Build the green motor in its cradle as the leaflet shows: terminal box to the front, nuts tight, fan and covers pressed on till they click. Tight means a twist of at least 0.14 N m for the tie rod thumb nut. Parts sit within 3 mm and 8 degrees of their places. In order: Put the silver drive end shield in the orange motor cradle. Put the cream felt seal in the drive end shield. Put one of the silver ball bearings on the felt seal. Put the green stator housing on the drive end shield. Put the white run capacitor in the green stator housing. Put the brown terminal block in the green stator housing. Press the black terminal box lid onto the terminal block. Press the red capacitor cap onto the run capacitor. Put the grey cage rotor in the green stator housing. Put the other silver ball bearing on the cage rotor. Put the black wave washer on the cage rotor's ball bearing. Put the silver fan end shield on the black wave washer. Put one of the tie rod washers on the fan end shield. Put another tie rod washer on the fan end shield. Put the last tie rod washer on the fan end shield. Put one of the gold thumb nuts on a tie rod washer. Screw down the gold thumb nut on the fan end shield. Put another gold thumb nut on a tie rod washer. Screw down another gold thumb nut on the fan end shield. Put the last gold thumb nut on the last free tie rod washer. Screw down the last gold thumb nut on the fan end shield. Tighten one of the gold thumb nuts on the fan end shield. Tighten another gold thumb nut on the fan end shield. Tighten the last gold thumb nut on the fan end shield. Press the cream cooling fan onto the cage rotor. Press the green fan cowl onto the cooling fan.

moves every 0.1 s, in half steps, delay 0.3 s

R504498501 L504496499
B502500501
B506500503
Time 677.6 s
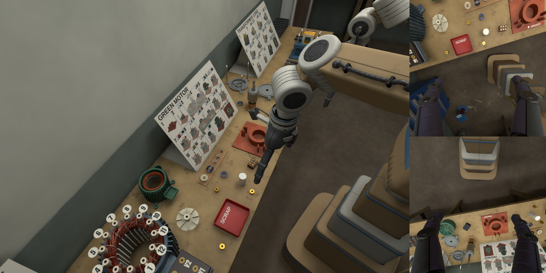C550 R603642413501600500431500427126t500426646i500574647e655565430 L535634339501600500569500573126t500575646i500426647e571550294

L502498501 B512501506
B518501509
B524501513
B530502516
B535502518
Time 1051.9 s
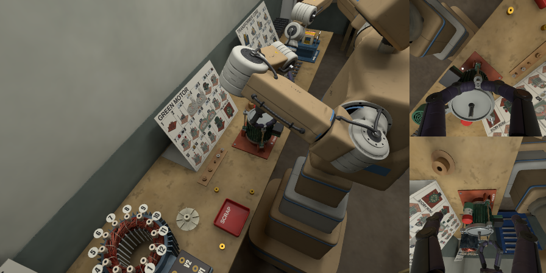C550 R563673461470584455583500444126t500425646i500574647e628596521 L543675407500600500404500473008t500513630i500488630e516583366

hold
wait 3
L502498494
hold
L502498494
Lt500497497i500504498
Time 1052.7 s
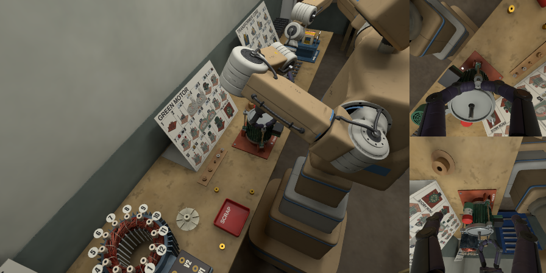C550 R563673461470584455583500444126t500425646i500574647e628596521 L543676407500600500404500473008t500513630i500488630e516583367

hold
hold
hold
L500498496
hold
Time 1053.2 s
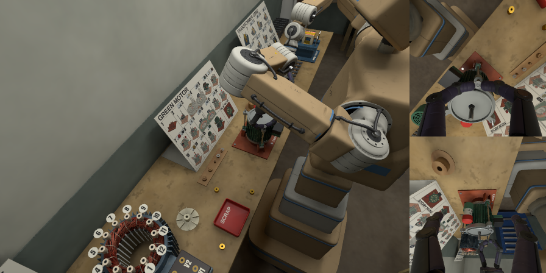C550 R563673461470584455583500444126t500425646i500574647e628596521 L543676407500600500404500473008t500513629i500488630e516583366

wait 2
L500498498
L500500498
hold
L502502496
hold
L500500498
Lt500498500i500505498
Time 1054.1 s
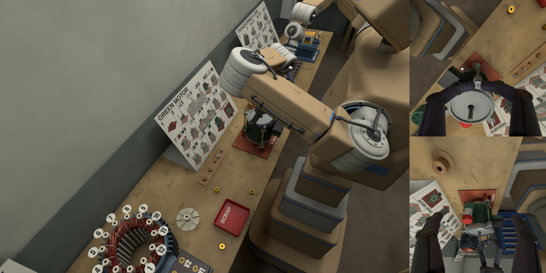C550 R563673461470584455583499444126t500425646i500574647e628596521 L543676407500600500404500473008t500513629i500488630e516584366

hold
Li500501500
hold
hold
Lt500499500
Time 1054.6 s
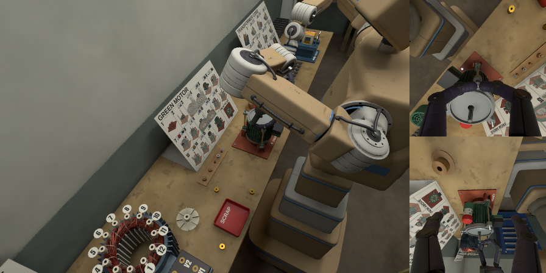C550 R563673461470584455583500444126t500425646i500574647e628596521 L543677407500600500404500473002t500510628i500492629e516584367

L502500496
hold
L502500494i500501500
hold
L502500494t500499500
Li500502500
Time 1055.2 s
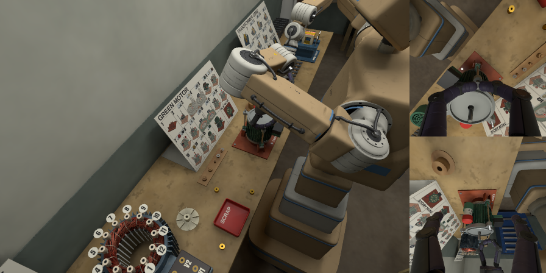C550 R563673461470584455583499444126t500425646i500574647e628596521 L543677407499600500404500473001t500510629i500492629e516584366

hold
Lt500498499i500503499
hold
Lt500499500
Lt500499500
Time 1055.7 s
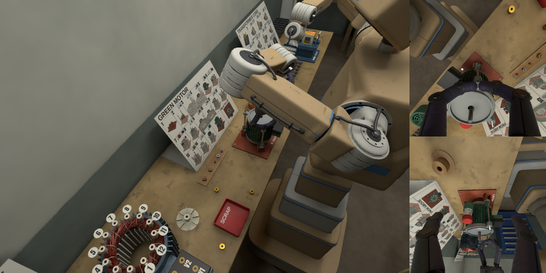C550 R563673461470584455583500444126t500425646i500574647e628596521 L543677406499600501404500473001t500509628i500492629e516584366

hold
Li500503499
hold
L502502496
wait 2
L502500498
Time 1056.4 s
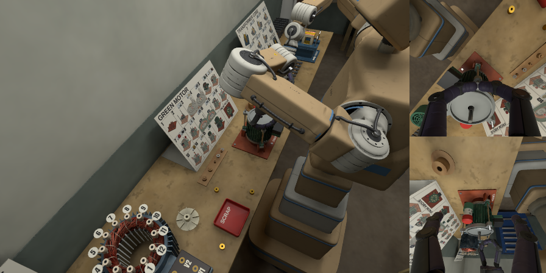C550 R563673461470584455583500444126t500425646i500574647e628596521 L543677406499600501404500473000t500509628i500492629e516584366

hold
hold
hold
hold
L500500496
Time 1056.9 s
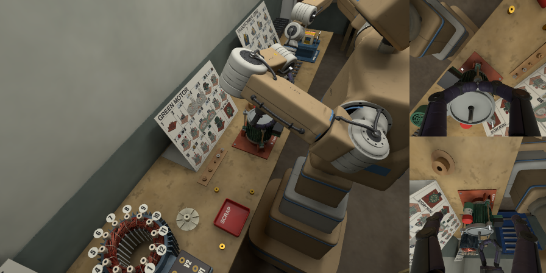C550 R563673461470584455583499444126t500425646i500574647e628596521 L543677406499600500404500473000t500509628i500492629e516584366

hold
L498502496
Li500503499
hold
L498500496
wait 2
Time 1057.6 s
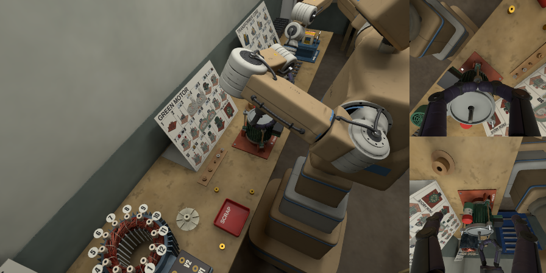C550 R563673461470584455583500444126t500425646i500574647e628596521 L543677406500600501404500473000t500509628i500492629e516584366

hold
hold
Li500502500
Li500501500
Lt500502500i500498500
L500500496
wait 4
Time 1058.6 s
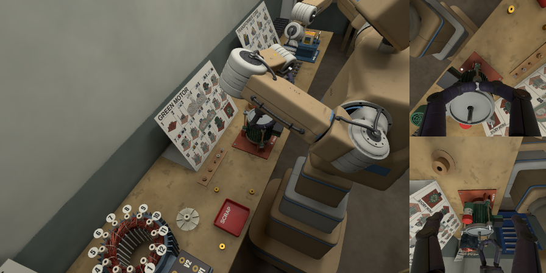C550 R563673461470584455583499444126t500425646i500574647e628596521 L543677406500600500404500473004t500510628i500490628e516584366

hold
Lt500501501i500499501
hold
Lt500501501i500499501
Lt500501501i500499501
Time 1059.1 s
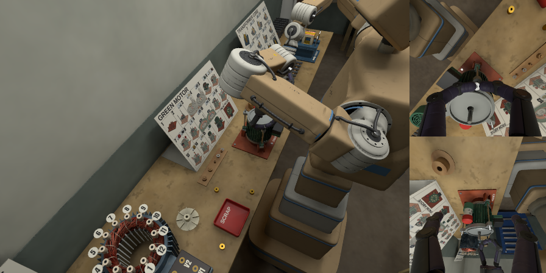C550 R563673461470584455583500444126t500425646i500574647e628596521 L543677406500600500404500473004t500511629i500490629e516584366

hold
hold
hold
hold
hold
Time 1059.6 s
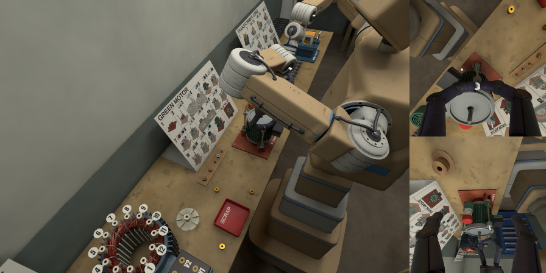C550 R563673461470584455583500444126t500425646i500574647e628596521 L543677406500600500404500473007t500512630i500489630e516584366

hold
hold
hold
hold
hold
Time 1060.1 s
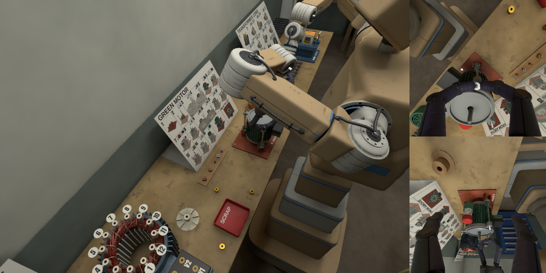C550 R563673461470584455583500444126t500425646i500574647e628596521 L543677406500600500404500473007t500512630i500489630e516584366

hold
hold
hold
hold
hold
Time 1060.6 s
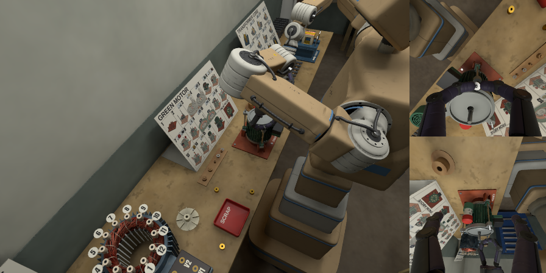C550 R563673461470584455583500444126t500425646i500574647e628596521 L543677406500600500404500473007t500512630i500489630e516584366

hold
hold
hold
hold
hold
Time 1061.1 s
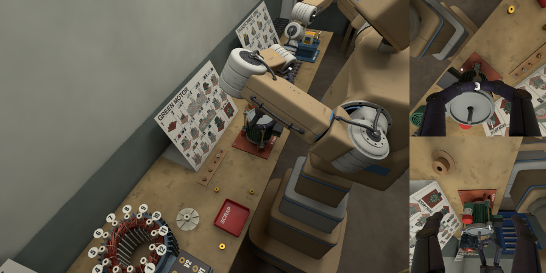C550 R563673461470584455583500444126t500425646i500574647e628596521 L543677406500600500404500473007t500512630i500489630e516584366

hold
hold
hold
hold
hold
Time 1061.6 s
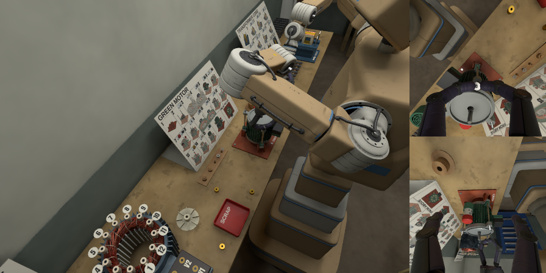C550 R563673461470584455583500444126t500425646i500574647e628596521 L543677406500600500404500473007t500512630i500489630e516584366

hold
hold
hold
hold
hold
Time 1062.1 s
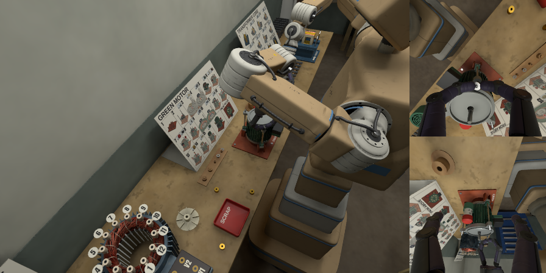C550 R563673461470584455583500444126t500425646i500574647e628596521 L543677406500600500404500473007t500512630i500489630e516584366

hold
hold
hold
hold
hold
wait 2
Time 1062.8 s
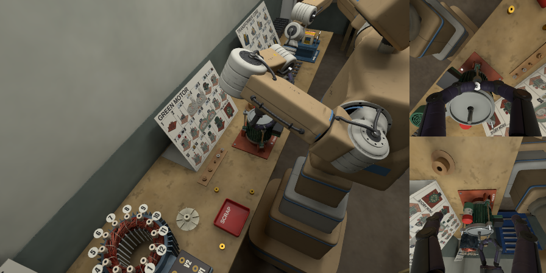C550 R563673461470584455583500444126t500425646i500574647e628596521 L543677406500600500404500473007t500512630i500489630e516584366

hold
hold
hold
hold
hold
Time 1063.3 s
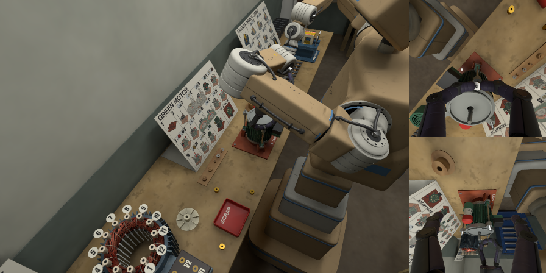C550 R563673461470584455583499444126t500425646i500574647e628596521 L543677406500600500404500473007t500512630i500489630e516584366

hold
hold
hold
hold
hold
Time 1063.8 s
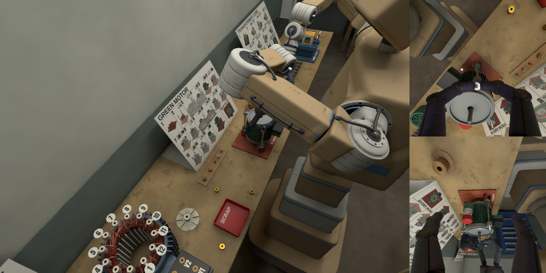C550 R563673461470584455583499444126t500425646i500574647e628596521 L543677406500600500404500473007t500512630i500489630e516584366

hold
hold
hold
hold
hold
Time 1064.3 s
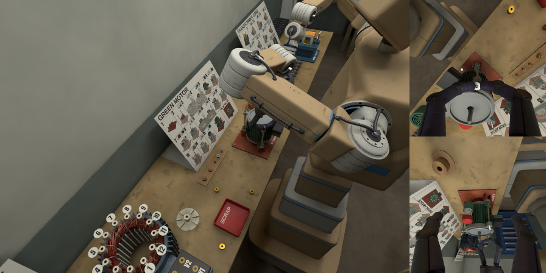C550 R563673461470584455583500444126t500425646i500574647e628596521 L543677406500600500404500473007t500512630i500489630e516584366

hold
hold
hold
hold
hold
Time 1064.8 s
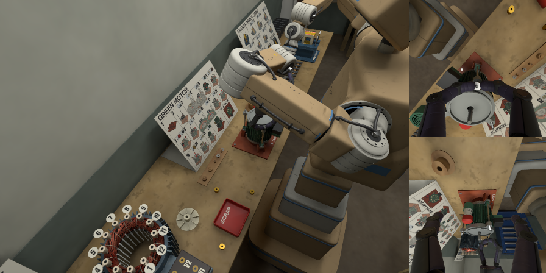C550 R563673461470584455583500444126t500425646i500574647e628596521 L543677406500600500404500473007t500512630i500489630e516584366

hold
hold
hold
hold
hold
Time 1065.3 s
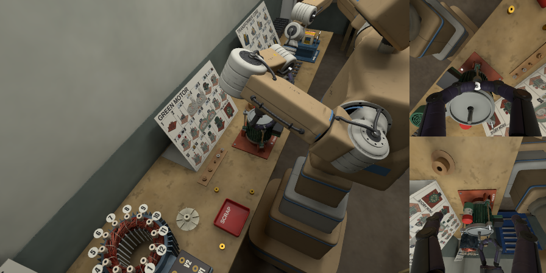C550 R563673461470584455583500444126t500425646i500574647e628596521 L543677406500600500404500473007t500512630i500489630e516584366

hold
hold
hold
hold
hold
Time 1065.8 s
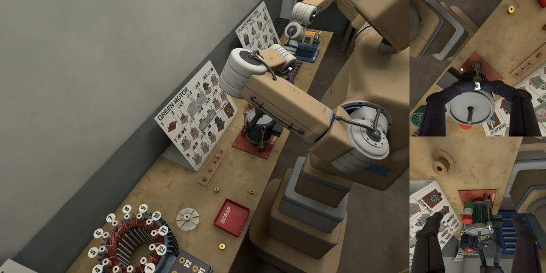C550 R563673461470584455583500444126t500425646i500574647e628596521 L543677406500600500404500473007t500512630i500489630e516584366

hold
L500496496
hold
L500496496
hold
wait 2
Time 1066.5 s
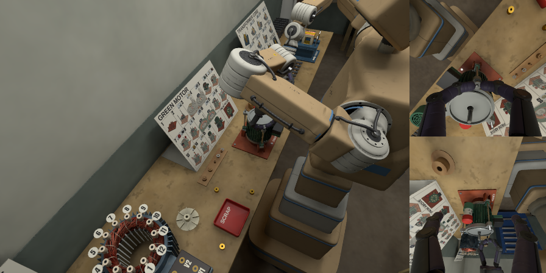C550 R563673461470584455583500444126t500425646i500574647e628596521 L543677406500600500404500473007t500512630i500489630e515584366

hold
hold
hold
hold
hold
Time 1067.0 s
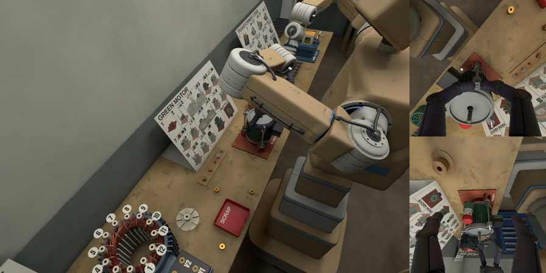C550 R563673461470584455583500444126t500425646i500574647e628596521 L543677406500600500404500473007t500512630i500488630e515584366

hold
hold
hold
hold
hold
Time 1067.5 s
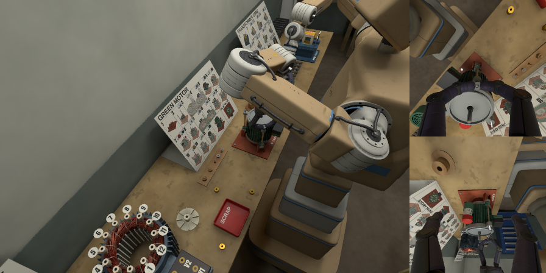C550 R563673461470584455583500444126t500425646i500574647e628596521 L543677406500600500404500473007t500512630i500488630e515584366

hold
hold
hold
hold
hold
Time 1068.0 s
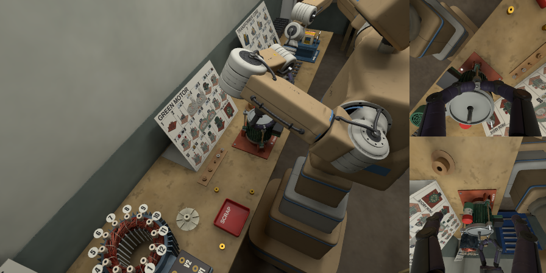C550 R563673461470584455583500444126t500425646i500574647e628596521 L543677406500600500404500473007t500512630i500488630e515584366

hold
hold
hold
hold
hold
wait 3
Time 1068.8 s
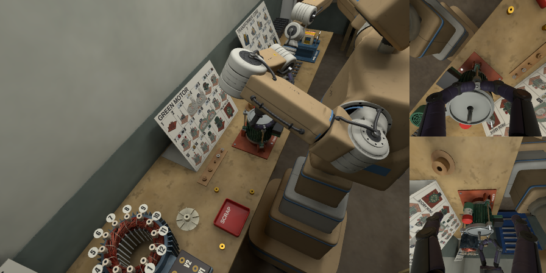C550 R563673461470584455583500444126t500425646i500574647e628596521 L543677406500600500404500473007t500512630i500488630e515584366

hold
hold
hold
hold
hold
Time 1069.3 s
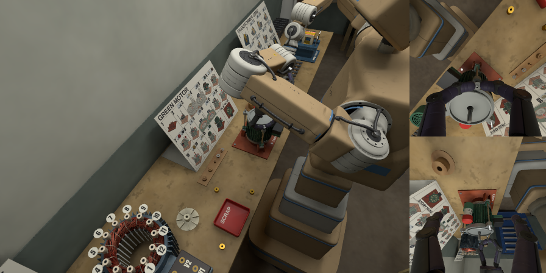C550 R563673461470584455583500444126t500425646i500574647e628596521 L543677406500600500404500473007t500512630i500488630e515584366

hold
hold
hold
hold
hold
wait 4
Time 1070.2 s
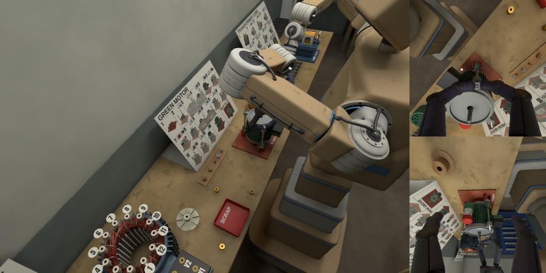C550 R563673461470584455583500444126t500425646i500574647e628596521 L543677406500600500404500473007t500512630i500488630e515584366

hold
hold
hold
hold
hold
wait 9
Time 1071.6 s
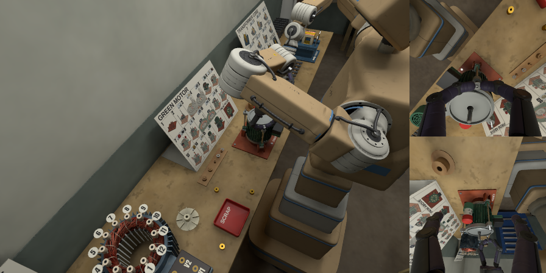C550 R563673461470584455583500444126t500425646i500574647e628596521 L543677406500600500404500473007t500512630i500488630e515584366

hold
hold
hold
hold
hold
hold
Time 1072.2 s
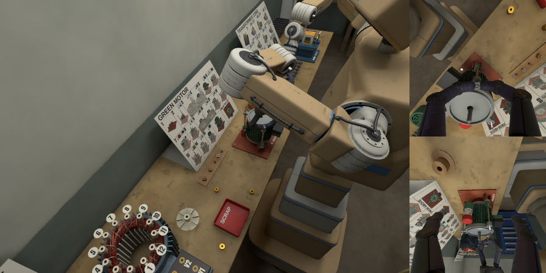C550 R563673461470584455583500444126t500425646i500574647e628596521 L543677406500600500404500473007t500512630i500488630e515584366

hold
hold
hold
hold
hold
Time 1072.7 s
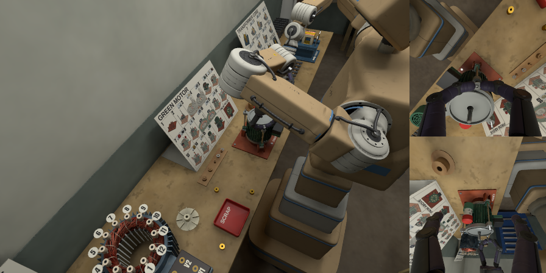C550 R563673461470584455583500444126t500425646i500574647e628596521 L543677406500600500404500473007t500512630i500488630e515584366

hold
hold
hold
hold
hold
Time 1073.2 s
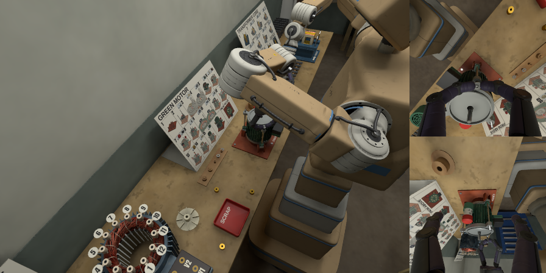C550 R563673461470584455583500444126t500425646i500574647e628596521 L543677406500600500404500473007t500512630i500488630e515584366

hold
hold
hold
hold
hold
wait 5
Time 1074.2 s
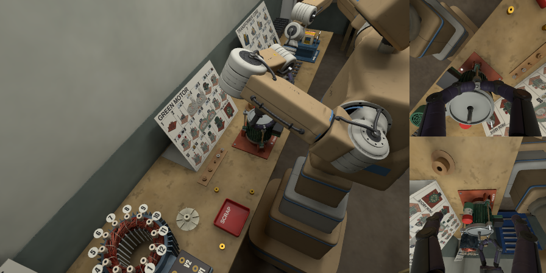C550 R563673461470584455583500444126t500425646i500574647e628596521 L543677406500600500404500473007t500512630i500488630e515584366

hold
hold
hold
hold
hold
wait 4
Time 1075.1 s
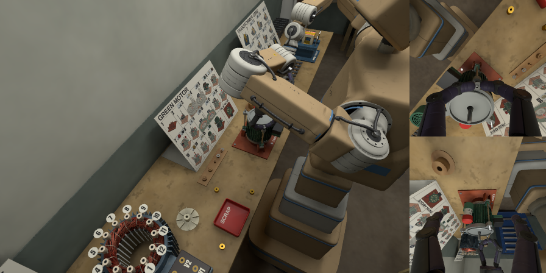C550 R563673461470584455583500444126t500425646i500574647e628596521 L543677406500600500404500473007t500512630i500488630e515584366

hold
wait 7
L502498498
L504500498
L504502498
L502502498
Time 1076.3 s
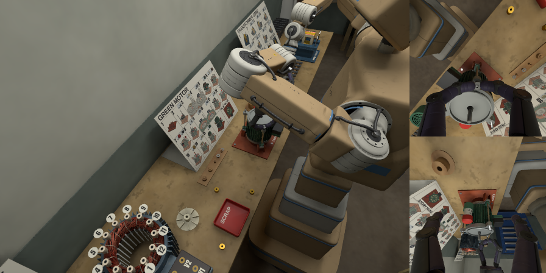C550 R563673461470584455583500444126t500425646i500574647e628596521 L543677406500600500404500473007t500512630i500488630e516584366

L502504498
L502504496
L502502496
L500500496
L500500498
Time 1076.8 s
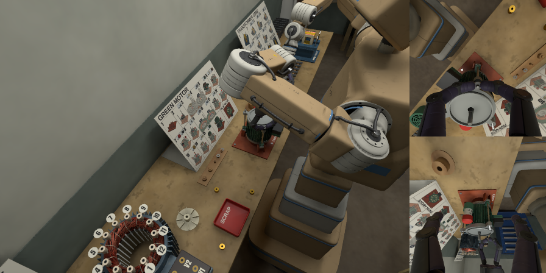C550 R563673461470584455583499444126t500425646i500574647e628596521 L543678406500600500404500473007t500512630i500488630e516585367

hold
hold
hold
Lt500506500i500493500
hold
Lt500505500
